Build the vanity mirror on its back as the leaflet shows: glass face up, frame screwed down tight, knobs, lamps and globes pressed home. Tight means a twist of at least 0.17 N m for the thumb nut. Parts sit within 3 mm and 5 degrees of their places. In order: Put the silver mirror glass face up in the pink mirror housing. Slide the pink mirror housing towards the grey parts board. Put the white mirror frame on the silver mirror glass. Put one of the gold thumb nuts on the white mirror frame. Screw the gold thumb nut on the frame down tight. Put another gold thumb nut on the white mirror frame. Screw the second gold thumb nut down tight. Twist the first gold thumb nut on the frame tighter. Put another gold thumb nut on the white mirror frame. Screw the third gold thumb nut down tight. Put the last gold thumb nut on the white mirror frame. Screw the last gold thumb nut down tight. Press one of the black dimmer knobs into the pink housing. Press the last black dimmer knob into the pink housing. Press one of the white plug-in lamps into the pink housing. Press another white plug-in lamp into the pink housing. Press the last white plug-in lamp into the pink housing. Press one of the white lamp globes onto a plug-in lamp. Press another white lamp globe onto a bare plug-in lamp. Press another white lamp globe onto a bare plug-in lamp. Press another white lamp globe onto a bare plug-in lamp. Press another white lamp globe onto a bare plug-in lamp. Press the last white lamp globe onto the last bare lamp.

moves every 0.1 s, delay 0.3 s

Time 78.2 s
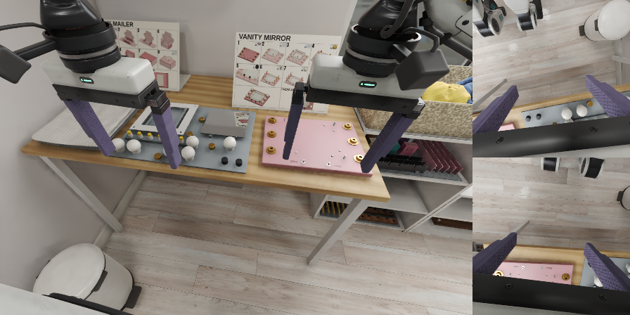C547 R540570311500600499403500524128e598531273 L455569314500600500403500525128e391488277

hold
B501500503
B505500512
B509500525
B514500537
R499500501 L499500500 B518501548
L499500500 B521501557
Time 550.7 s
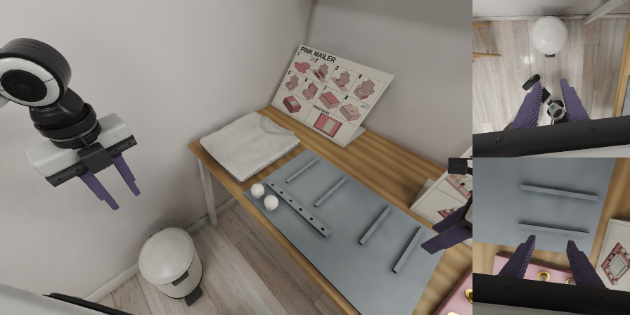C547 R612623297500600501579500561060e629556223 L440593308499600500571500571035e372532278

R455500516
R456500517
R456500518
R455500518
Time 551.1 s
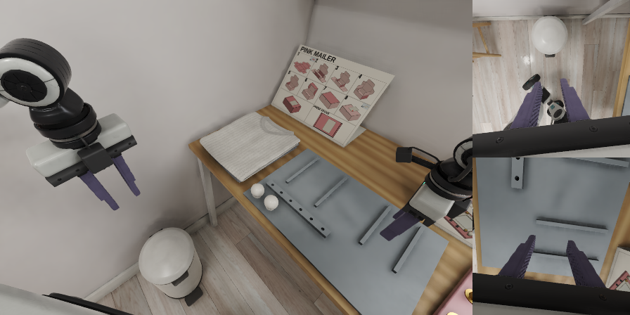C547 R592623305500600500579500562060e623561237 L440593308499600500571500571035e372532278

R455500518
R456500518
R455500517
R455500517
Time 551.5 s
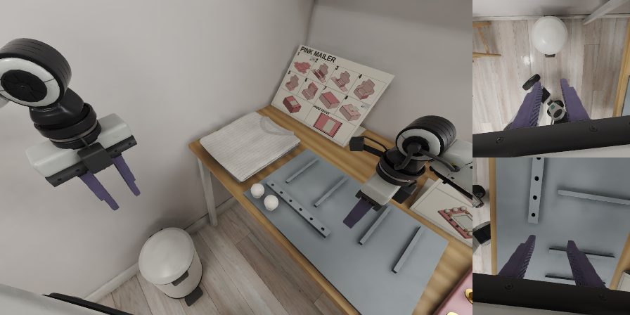C547 R572623313500600500579500562060e614565251 L440593308499600500571500571035e372532278

R456501517
R456500518
R456500518
R456500518
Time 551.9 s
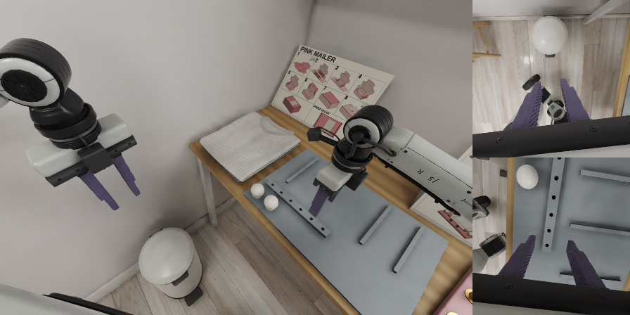C547 R555623320500600500579500562060e604566261 L440593308499600500571500571035e372532278

R459502516
R465508513
R476514509
R490519504
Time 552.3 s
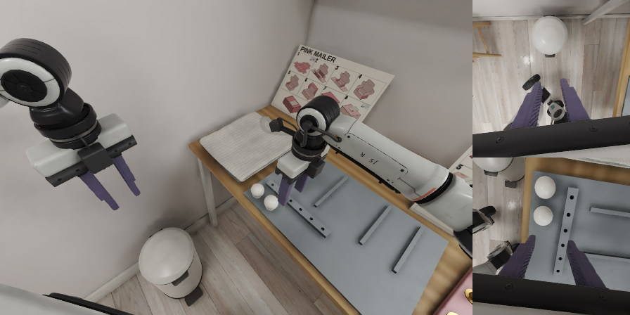C547 R535623328500600500579500562060e588566273 L440593308499600500571500571035e372532278

R498520501
R500517500
R500515500
R500515500
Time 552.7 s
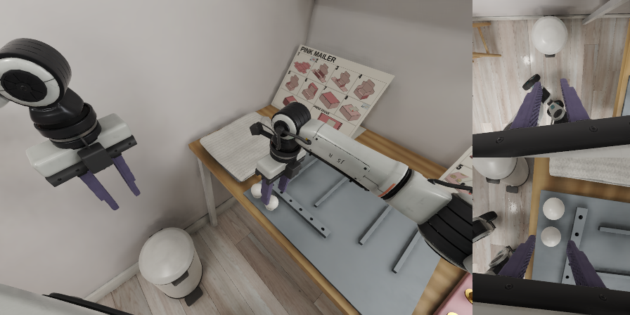C547 R527631331500600500579500562060e578568276 L440593308499600500571500571035e372532278

R499514500
R500510500
R500506500
hold
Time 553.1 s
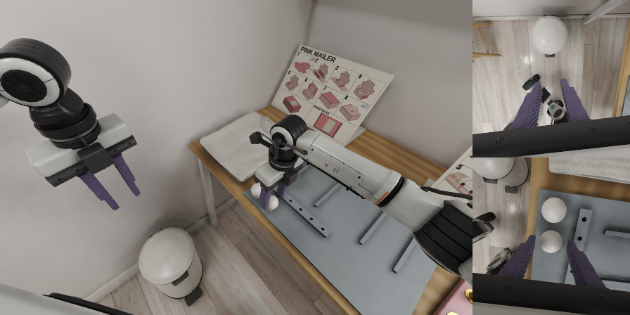C547 R527638331500600500579500562060e577570275 L440593308499600500571500571035e372532278

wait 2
R500501500500500500496
R500502501500500500492
R499503501
R499503500
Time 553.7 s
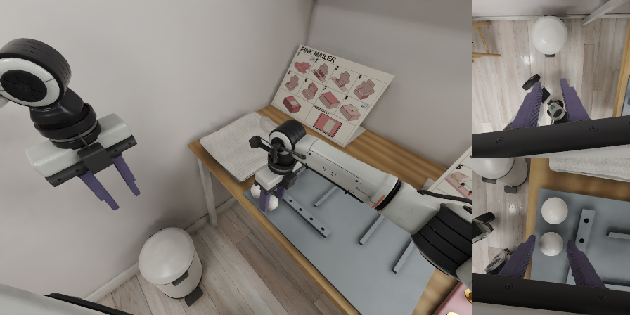C547 R527639331499600501579500562060e577571275 L440593308499600500571500571035e372532278

hold
hold
R500500500500500500496
hold
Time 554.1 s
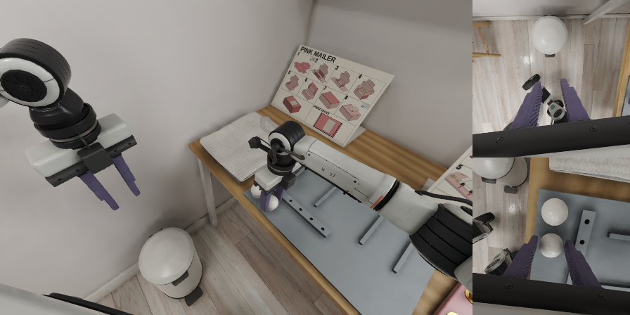C547 R526640331500600501579500562052e576571275 L440593308499600500571500571035e372532278

R500500500500500500496
hold
R500500500500500500460
R500500500500500500460
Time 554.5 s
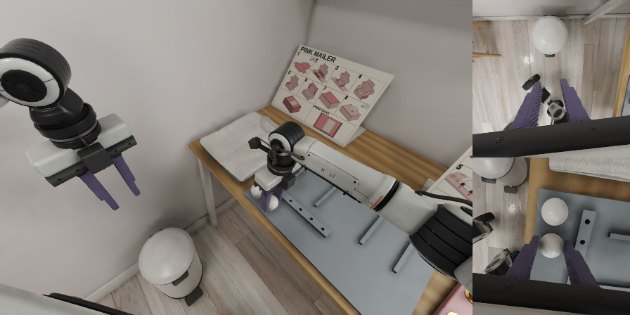C547 R526640331500600501579500562048e576571275 L440593308499600500571500571035e372532278

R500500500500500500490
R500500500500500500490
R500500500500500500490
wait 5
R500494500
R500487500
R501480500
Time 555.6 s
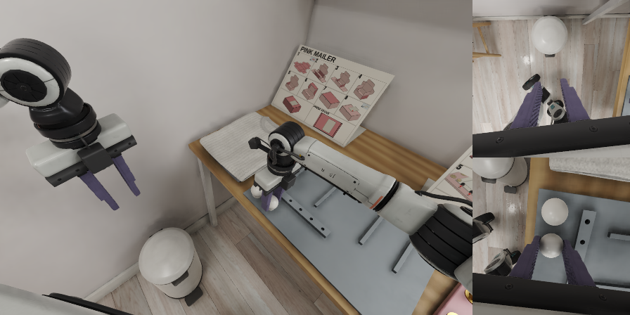C547 R526640331500600501579500562042e576571275 L440593308499600500571500571035e372532278

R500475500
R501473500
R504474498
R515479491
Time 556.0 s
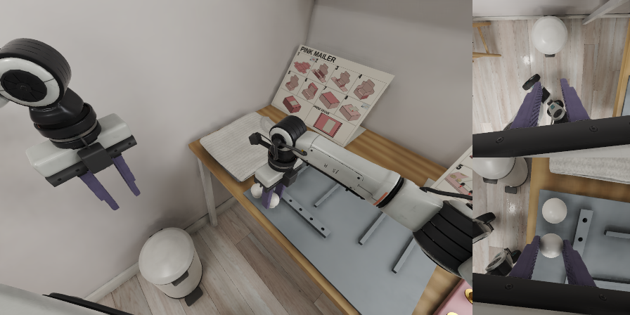C547 R527634331500600501579500562043e578568276 L440593308499600500571500571035e372532278

R528485484e528501488
R537493479e535505481
R541499477e538505477
R542501476
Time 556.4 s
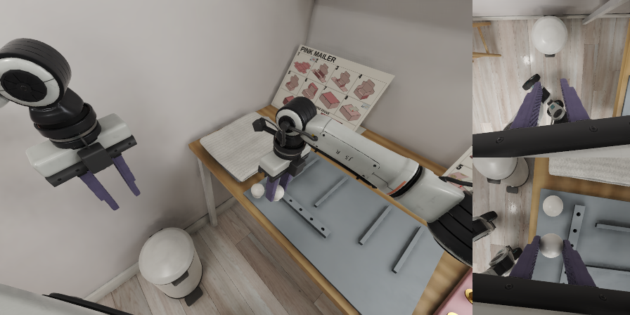C547 R531623329500600501579500562042e586566274 L440593308500600500571500571035e372532277

R542501476
R543501476
R543500476
R542500476
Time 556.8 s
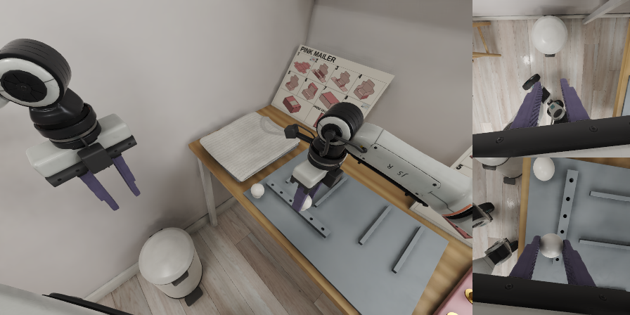C547 R549622318499600501579500562042e603567262 L440593308500600500571500571035e372532277

R542500475499500500500
R542500475
R543500476
R543500476
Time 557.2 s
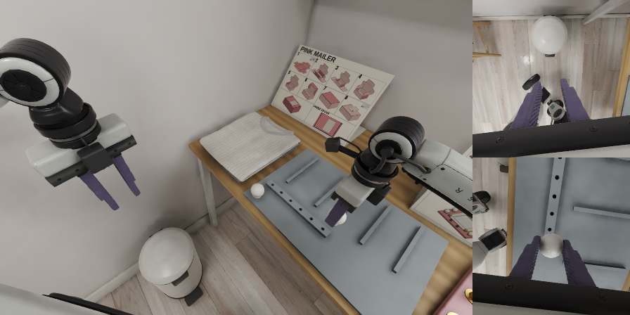C547 R566622309499600501579500562042e614566251 L440593308500600500571500571035e372532277

R543499477
R543500477
R543500477
R543500476
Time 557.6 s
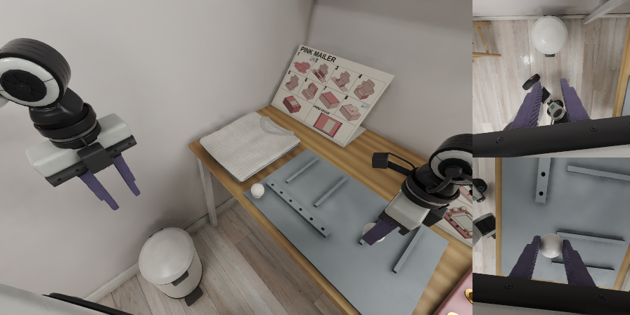C547 R587622296499600501579500562042e627559229 L440593308500600500571500571035e372532277

R543500475
R543501476
R543501477
R543500477
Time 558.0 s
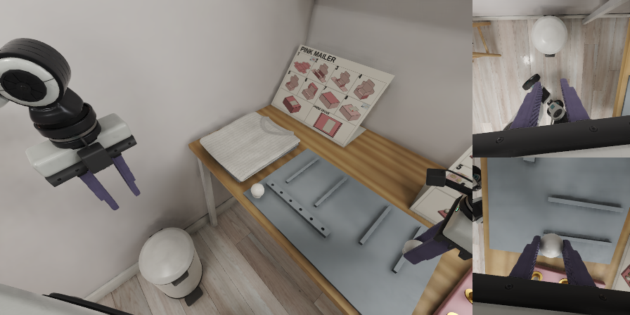C547 R606622285499600501579500562042e632551212 L440593308500600500571500571035e372532278

R542500476
R539502478
R533505481
R519508489
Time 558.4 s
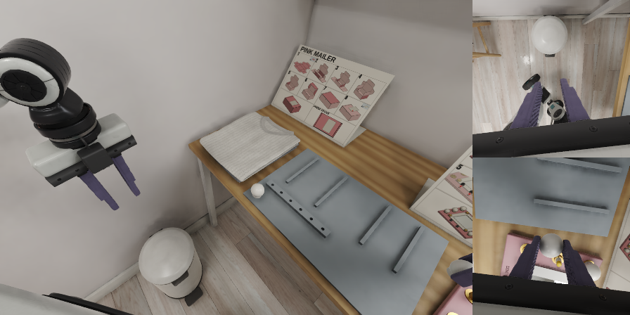C547 R625622275499600501579500562042e632542199 L440593308500600500571500571035e372532277

R506510496
hold
R500502500
hold
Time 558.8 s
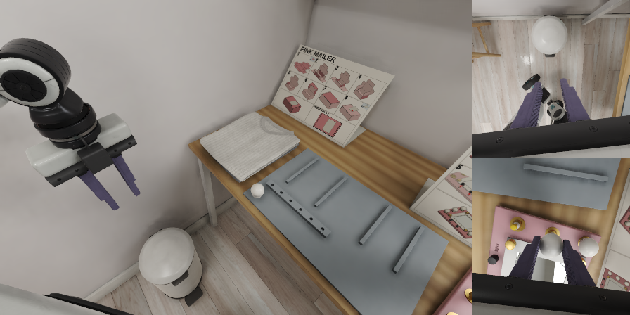C547 R636625268499600501579501562042e632538195 L440593308500600500571500571035e372532278

hold
R499502501
R499505501
R500508501
R501510501
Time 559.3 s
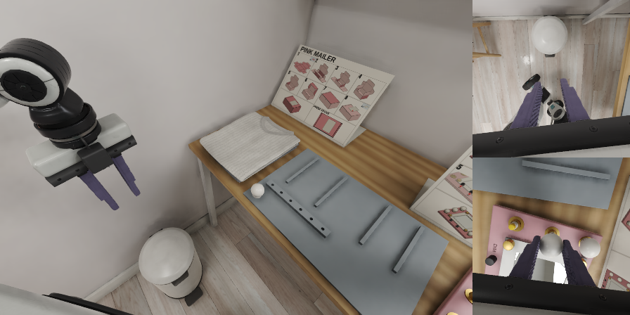C547 R636626268499600500579500562042e632539195 L440593308499600500571500571035e372532278

R501511501
R500511501
R500509500
R500506500
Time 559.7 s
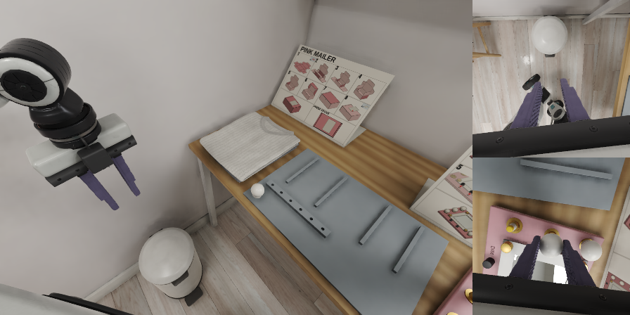C547 R636630268499600500579500562042e632540197 L440593308499600500571500571035e372532278

R500505500
R500504500
R500503501
R500502501
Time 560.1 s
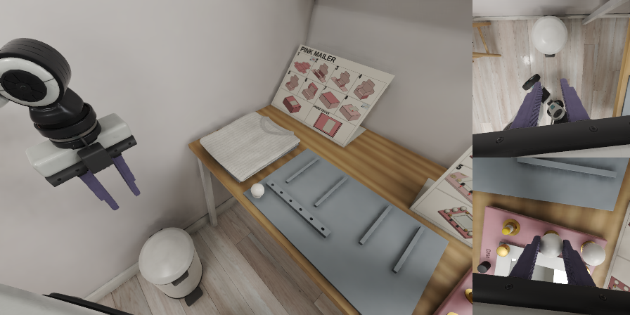C547 R636634268499600500579500562042e632542197 L440593308499600500571500571035e372532278

hold
hold
R500501500
R500502500
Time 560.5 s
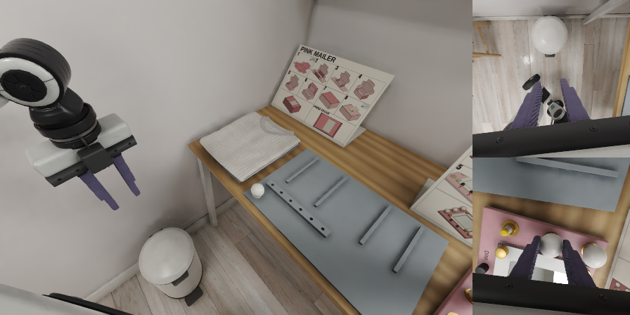C547 R636635269499600500579500562042e632542198 L440593308499600500571500571035e372532278

R500504500
R500505500
R500506500
R500506500
R500506500
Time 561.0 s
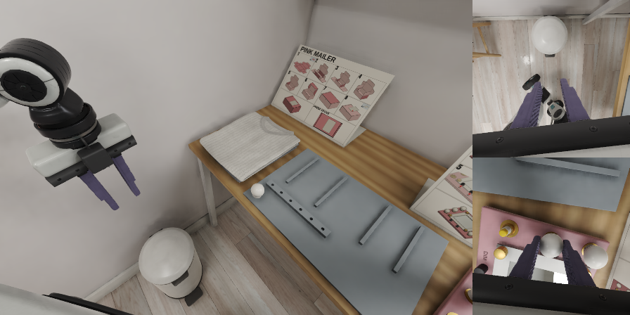C547 R637636269499600500579500562042e632543198 L440593308499600500571500571035e372532278

R500507500
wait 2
R500506500
R500504500
R500503501
R500501501
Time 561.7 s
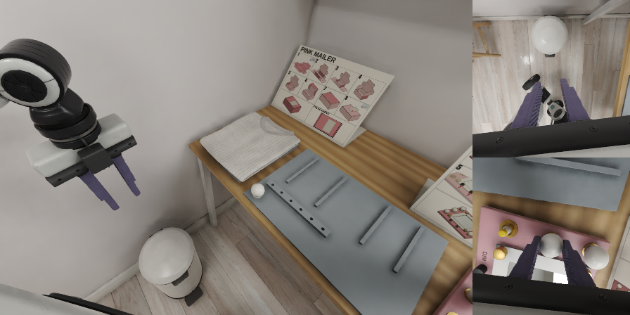C547 R637637269500600500579500562042e632543198 L440593308500600500571500571035e372532278

hold
R500500501
hold
R500499501
hold
hold
R500499501500500500514
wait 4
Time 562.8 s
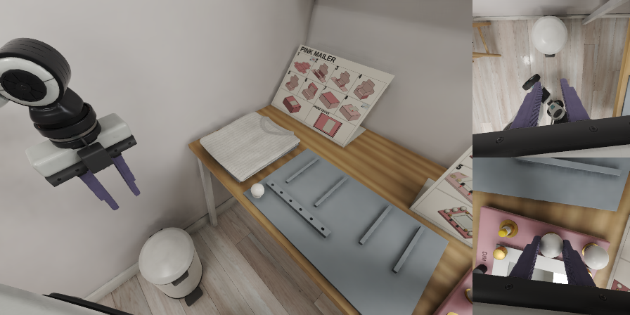C547 R637637268500600501579500562042e632542198 L440593308499600500571500571035e372532278

hold
R500497499
R500491499
R500484500
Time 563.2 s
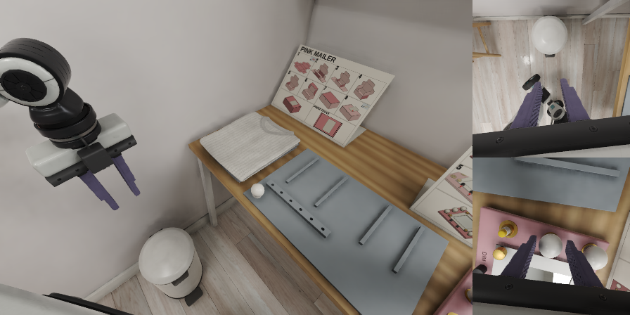C547 R637636269500600501579500562056e632542198 L440593308499600500571500571035e372532278

R500478500
R496476502
R489477507
R478483514500500500504
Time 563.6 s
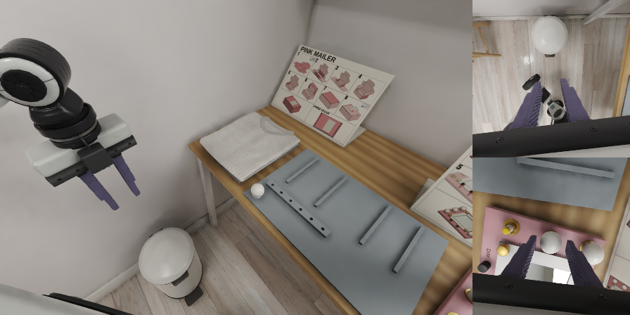C547 R637630269500600501579500562056e632540196 L440593308499600500571500571035e372532278

R466493520
R460499524
R459501525
R459501524499500501505
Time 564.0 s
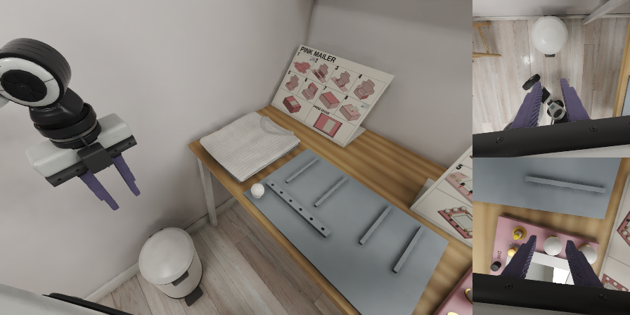C547 R629622273500600501579500562056e632540198 L440593308499600500571500571035e372532278

R459501524500500501505e495518533
R459501525500500500497
R458501525
R458501524
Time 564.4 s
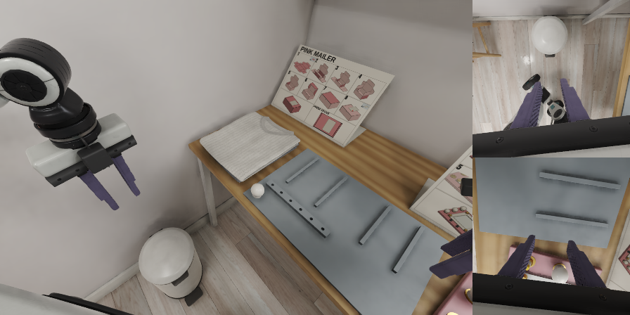C547 R609623285499600500579501562061e631552213 L440593308499600500571500571035e372532278

R459500524
R459500524
R458500525
R458500525
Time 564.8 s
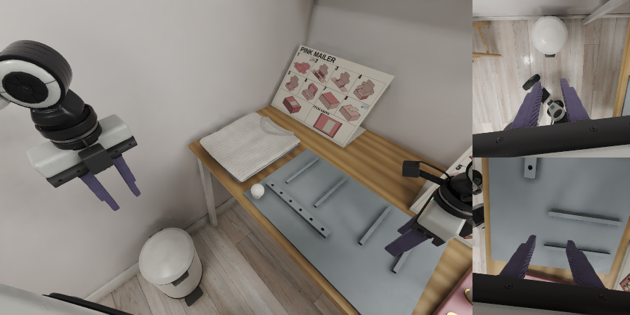C547 R591623297499600500579501562058e626561230 L440594308499600500571500571035e372532278

R459500525501500500505
R459500525
R458500525
R458500525
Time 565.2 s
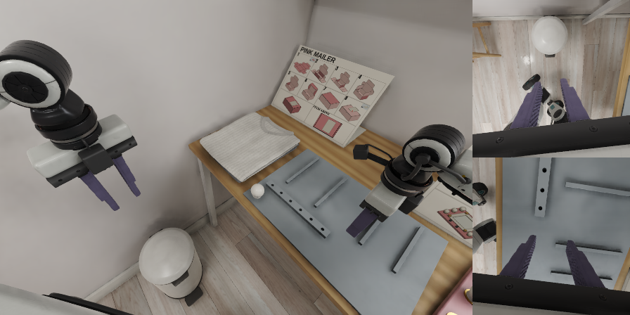C547 R575623307500600500579501561058e618565243 L440594308499600500571500571035e372532278

R459500525
R459500525501500501497
R458500525
R458500525
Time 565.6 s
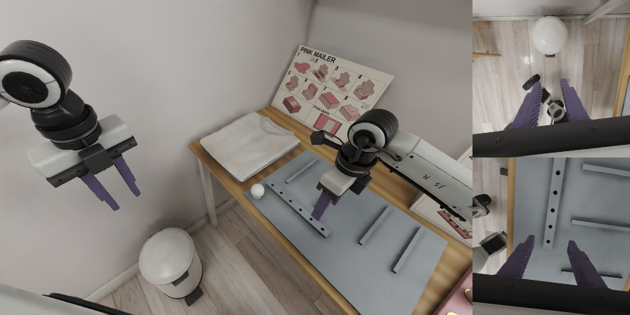C547 R554623319500600500579500561063e602567263 L440594308499600500571500571035e372532278

R459501524
R459500525
R459500525
R462503523
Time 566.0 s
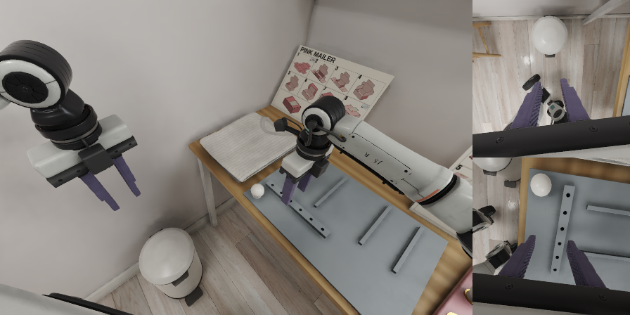C547 R538624329499600500579501562060e589566272 L440594308499600500571500571035e372532278

R468507521
R478513514
R491519507
R499521502
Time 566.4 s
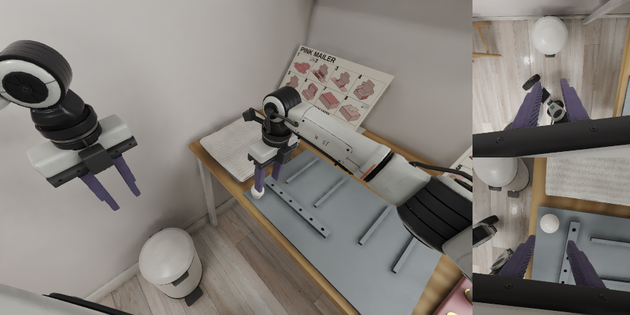C547 R519625341499600500579501561060e565561281 L440594308499600500571500571035e372532278

R500518500
R500516500500500500500
R500515500
R500513500
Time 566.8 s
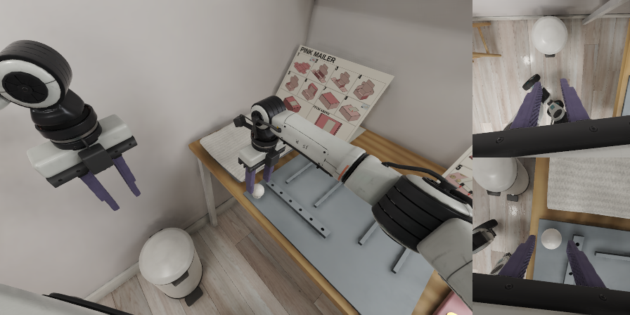C547 R517632342499600500579501562060e561563281 L440594308499600500571500571035e372532278

R500510500
R500506500
hold
hold
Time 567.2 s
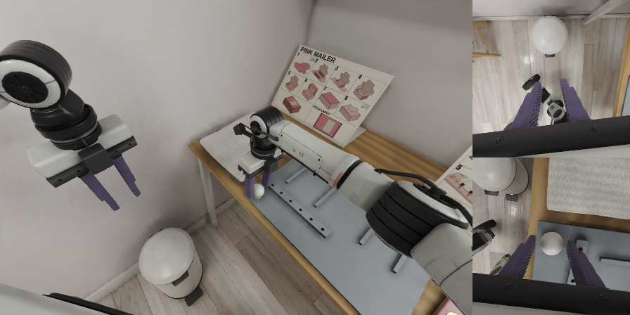C547 R517639342499600500579501562060e559565281 L440594308499600500571500571035e372532278

R500500500
hold
R501501500500500500496
R501502501
R501503501500500500492
R500504500
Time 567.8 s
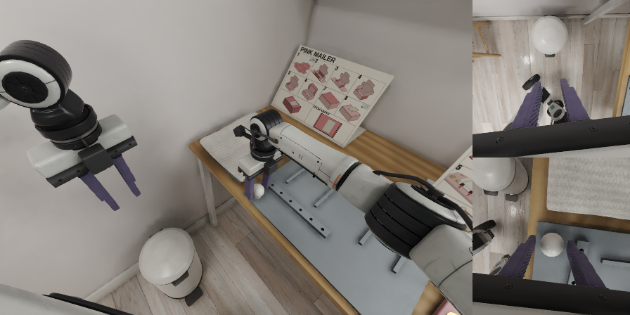C547 R517640342499600500579500562060e559566280 L440594308499600500571500571035e372532278

R500503500
hold
hold
R500500500500500500496
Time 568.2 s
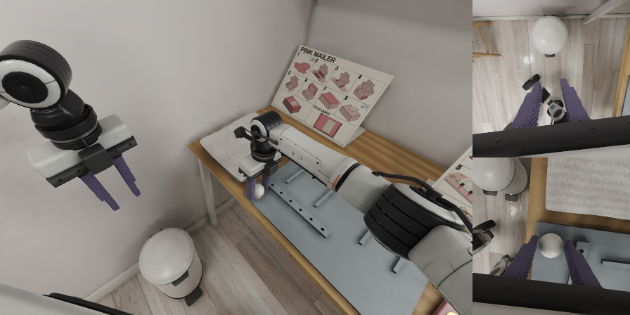C547 R517641343499600500579501562052e559566280 L440594308499600500571500571035e372532278

hold
R500500500500500500496
hold
R500500500500500500460
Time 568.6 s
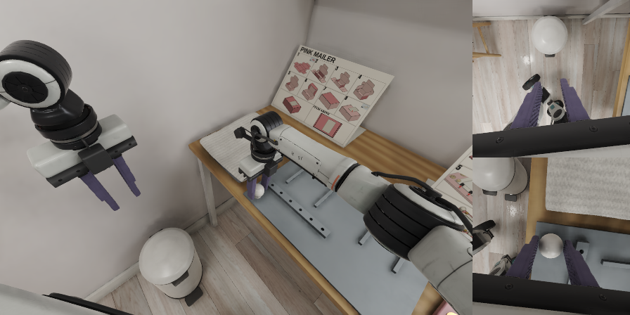C547 R517641343499600500579501562048e559566280 L440594308499600500571500571035e372532278

R500500500500500500460
R500500500500500500490
R500500500500500500490
R500500500500500500490
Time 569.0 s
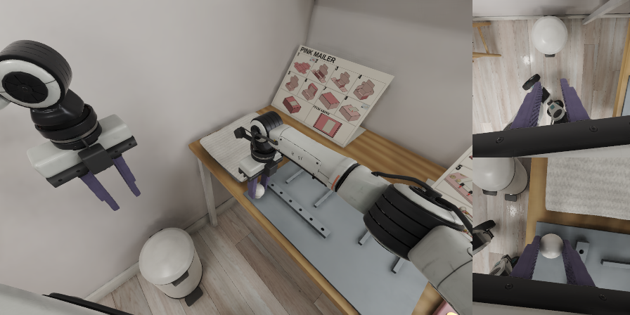C547 R517641343499600500579501562041e559566280 L440594308499600500571500571035e372532278

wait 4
R500494500
R500488500
R500481500
R500476499
R500474499
R502474498
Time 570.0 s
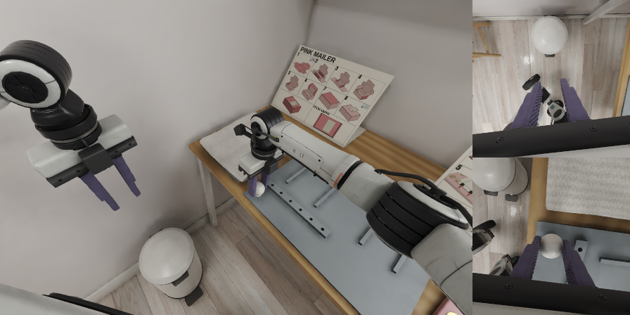C547 R517636343499600501579500562041e560564281 L440594308499600500571500571035e372532278

R511477492e517499499
R520482485
R529491477
R535497472
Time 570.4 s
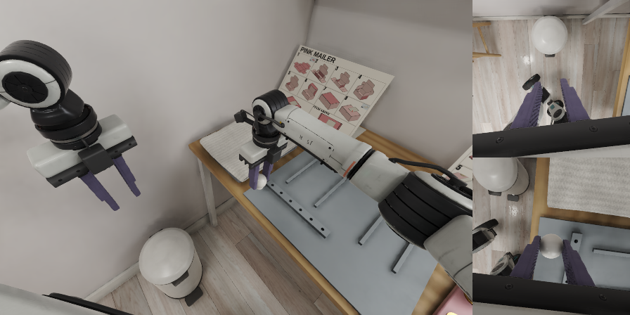C547 R519625341499600501579500562041e566561281 L440594308500600500571500571035e372532277

R537501469
R536501469
R536501469
R537501469
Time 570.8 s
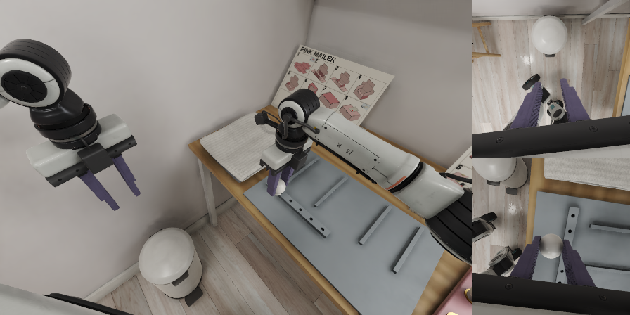C547 R531622331499600502579500562041e579564277 L440593308500600500571500571035e372532277

R538501468
R538500468
R538500469
R537501469
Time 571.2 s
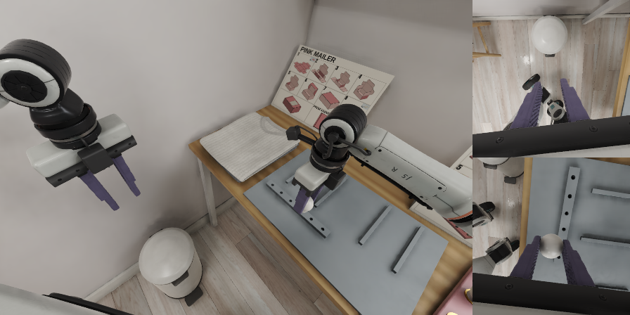C547 R549622316499600501579500562041e602568262 L440593308500600500571500571035e372532277

R537501469
R537501469
R536501470
R536501470
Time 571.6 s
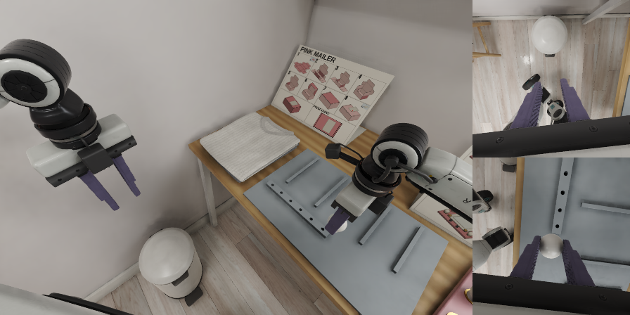C547 R566622301499600501579500562041e616566246 L440593308500600500571500571035e372532277

R537500470
R537499469
R537499469
R537500469
